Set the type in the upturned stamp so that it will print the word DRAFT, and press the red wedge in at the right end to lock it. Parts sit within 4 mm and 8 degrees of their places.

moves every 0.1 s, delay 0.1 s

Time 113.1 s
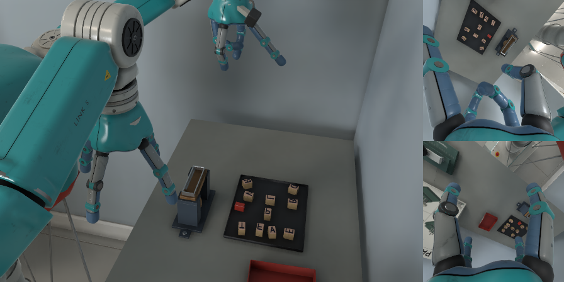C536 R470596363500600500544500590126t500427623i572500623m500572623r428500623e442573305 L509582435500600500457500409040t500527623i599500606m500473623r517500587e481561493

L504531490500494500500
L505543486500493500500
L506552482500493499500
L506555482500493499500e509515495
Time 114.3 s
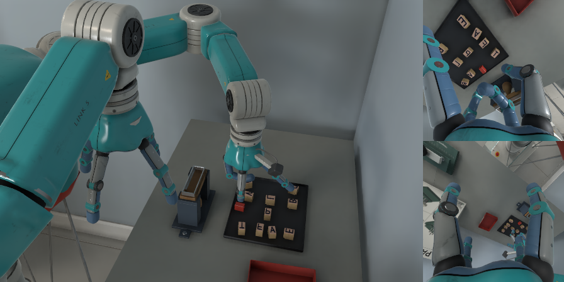C536 R470596363500600500544500590126t500427623i572500623m500572623r428500623e442573305 L517649415500600500486500401040t500527623i599500606m500473623r517500587e493585484

L501529496500495500500
R499498501 L500519499500497500500
L498511500
L498504500499499499500
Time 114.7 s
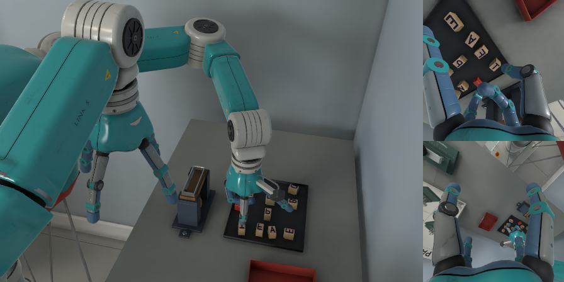C536 R470596363500600500544500590126t500427623i572500623m500572623r428500623e442573305 L517661414500600500493500400040t500527623i599500606m500473623r517500587e495593481

hold
L500498501500500500500
hold
L499498500
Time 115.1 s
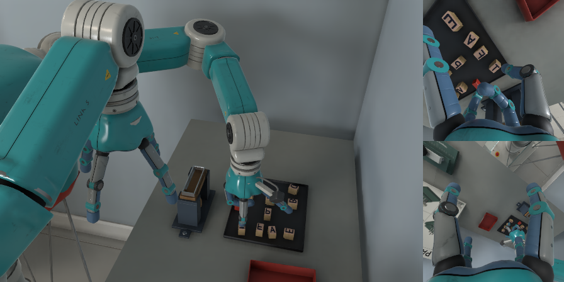C536 R470596363500600500544500590126t500427623i572500623m500572623r428500623e442573305 L517662414500600500493500400040t500527623i599500606m500473623r517500587e494593481

hold
L499501499
L499505498
L500510498e502504495
L500512498e502504495
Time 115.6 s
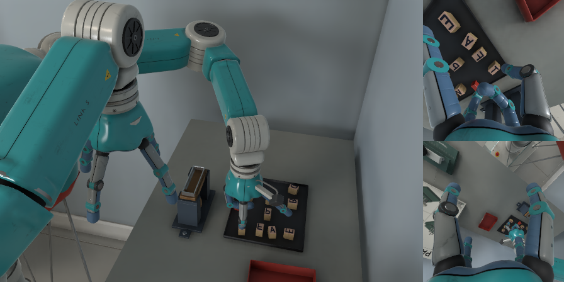C536 R470596363500600500544500590126t500427623i572500623m500572623r428500623e442573305 L517664413500600500493500400040t500527623i599500606m500473623r517500587e495594481

L500512499
L499511501
L499507501
L499503500
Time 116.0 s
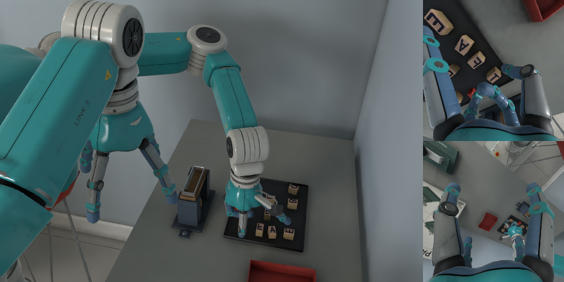C536 R470596363500600500544500590126t500427623i572500623m500572623r428500623e442573305 L517670413500600500493500400040t500527623i599500606m500473623r517500587e495597479

hold
L499499500
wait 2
Lt500489500m500510500
Lt500488500m500511500
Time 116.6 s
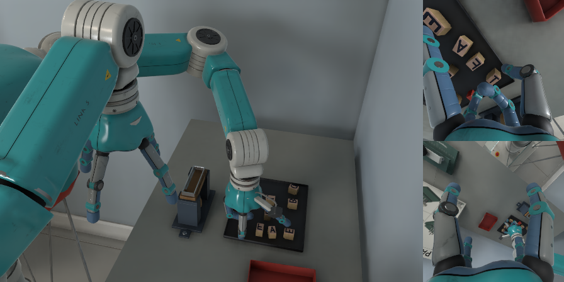C536 R470596363500600500544500590126t500427623i572500623m500572623r428500623e442573305 L517671413500600500493500400040t500527623i599500606m500473623r517500587e495597479

Lm500511500
hold
hold
Lt500498499m500505498
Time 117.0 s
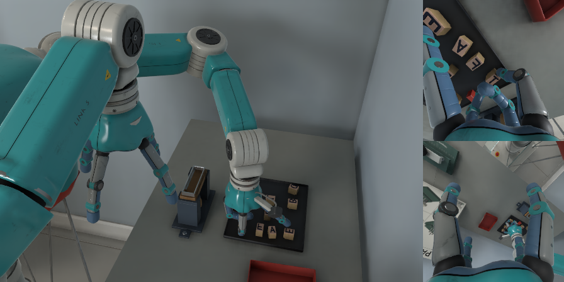C536 R470596363500600500544500590126t500427623i572500623m500572623r428500623e442573305 L517671413500600500493500400020t500516624i599500606m500483624r517500587e495597479

Lt500497498m500507497
Lt500496498m500508496
Lt500495498m500509496
Lt500494497m500509495
Lm500509495
hold
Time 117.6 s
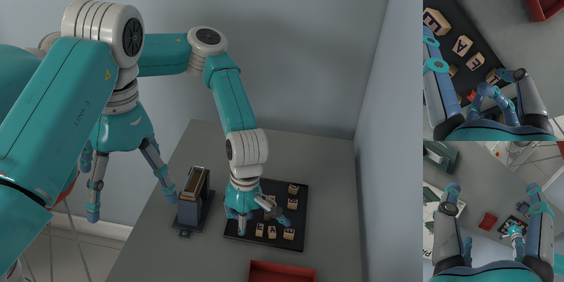C536 R470596363500600500544500590126t500427623i572500623m500572623r428500623e442573305 L517671413500600500493500400018t500516623i599500606m500485623r517500587e495597479

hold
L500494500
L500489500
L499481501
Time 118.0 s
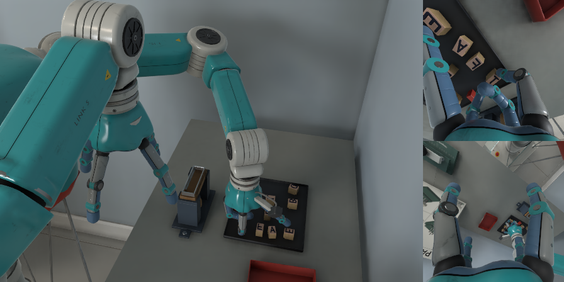C536 R470596363500600500544500590126t500427623i572500623m500572623r428500623e442573305 L517670413500600500493500400018t500516623i599500606m500485623r517500587e495597479

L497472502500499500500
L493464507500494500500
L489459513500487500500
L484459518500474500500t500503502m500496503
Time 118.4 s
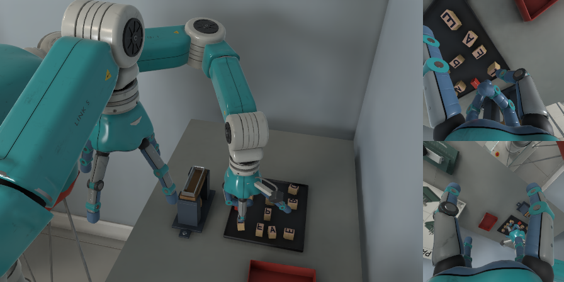C536 R470596363500600500544500590126t500427623i572500623m500572623r428500623e442573305 L516659414500600500497500400009t500512621i599500606m500489620r517500587e494591482

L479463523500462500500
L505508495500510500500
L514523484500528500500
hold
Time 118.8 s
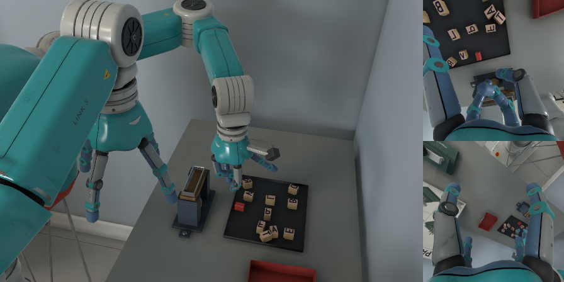C536 R470595364500600500544500590126t500427623i572500623m500572623r428500623e442573305 L512650419501600499517499401015t500515623i599500606m500486623r517500587e491586487

Lt500499499m500499500
Lt500500499
Lt500510500m500490500
Lm500490500
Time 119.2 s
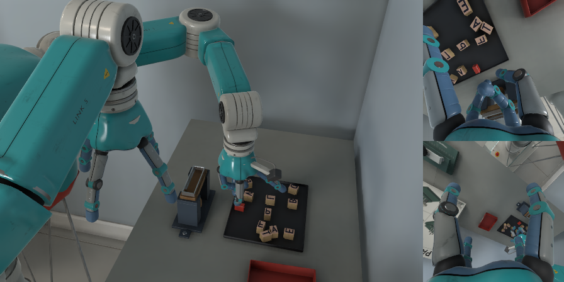C536 R470595364500600500544500590126t500427623i572500623m500572623r428500623e442573305 L514652417501600500507500400016t500514623i599500606m500485623r517500587e492588485

hold
hold
hold
hold
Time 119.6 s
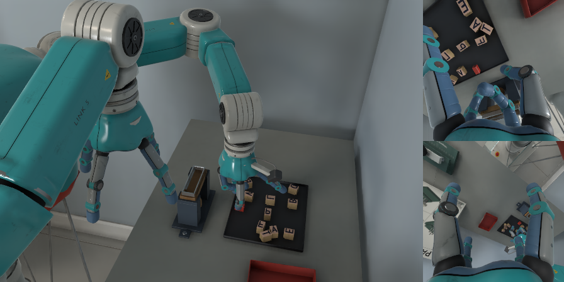C536 R470596364500600500544500590126t500427623i572500623m500572623r428500623e442573305 L514653417501600500507500400035t500525623i599500606m500476623r517500587e492588485

hold
hold
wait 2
L504499500500505500500
L509500499500512499500
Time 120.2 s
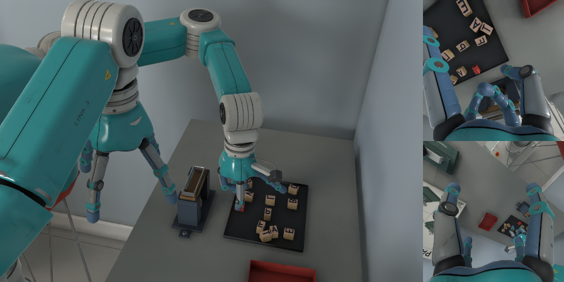C536 R470596363500600500544500590126t500427623i572500623m500572623r428500623e442573305 L514653416500600500507500400036t500525623i599500606m500475623r517500587e492588485

L517502497499523499500
L526503496499533499500
L534505495499538498500
L538508494499538498500
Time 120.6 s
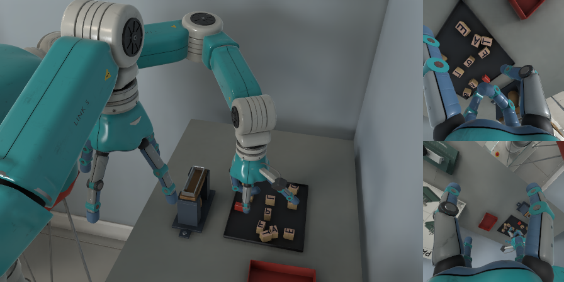C536 R470596363500600500544500590126t500427623i572500623m500572623r428500623e442573305 L522654415501600499474499403036t500525623i599500606m500475623r517500587e494590482

L535509496499533498500
L527509498499527497500
L515508499500519498500
L506507500500512499500
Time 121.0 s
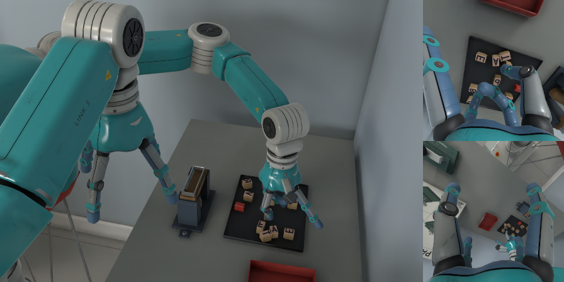C536 R470596363500600500544500590126t500427623i572500623m500572623r428500623e442573305 L537659413503600496431499428036t500525623i599500606m500475623r517500587e497594476

L502503500500506499500
L500500500
hold
hold
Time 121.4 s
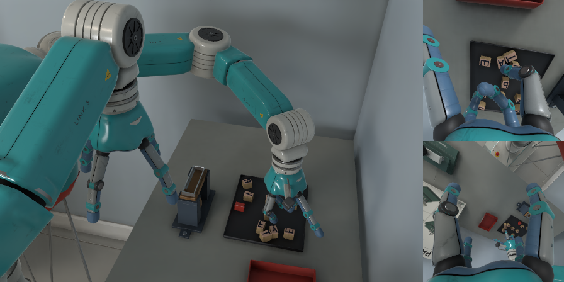C536 R470596363500600500544500590126t500427623i572500623m500572623r428500623e442573305 L538662413503600496423500436036t500525623i599500606m500475623r517500587e497595475

L500503500
L500508500
L500509501
L500508501
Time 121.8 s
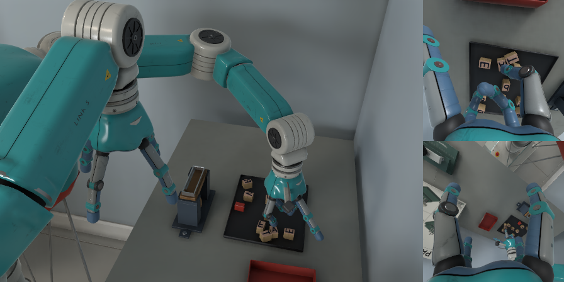C536 R470596363500600500544500590126t500427623i572500623m500572623r428500623e442573305 L539664413503600496423500436036t500525623i599500606m500475623r517500587e498596474

L500507500
L500506500
L500503501
L500500502
